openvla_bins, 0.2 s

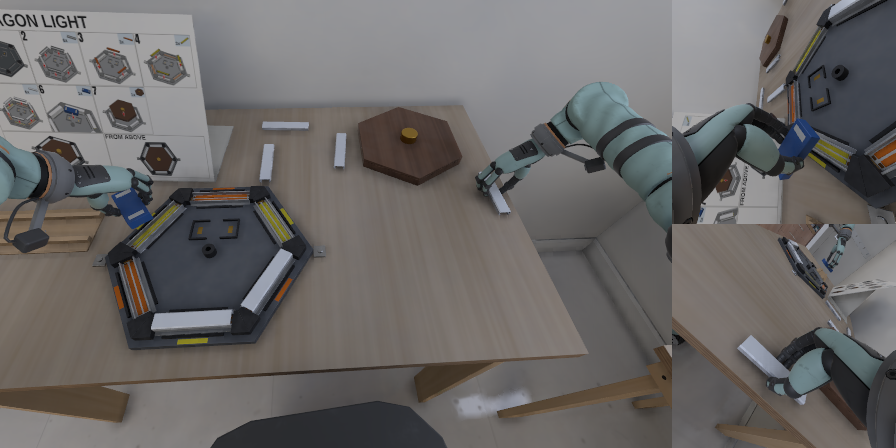R 334 -71 657, -2 59 81, -100 6 -7, 22, tips 13 22 104, 18 57 105, 4 58 105. L -341 -32 518, -21 38 90, -76 52 -39, 31, tips 12 -17 105, 18 -61 105, 3 -61 105. Base. Head -8 46. Camera 496, 2 -59 -81

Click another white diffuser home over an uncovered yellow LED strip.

128 128 128 128 128 128 19 128 129 128 128 128 128 128 128 128 128 128 128 128 128 128 51 128 128 128 128 128 128 128 128 128 128 128 128 128 128
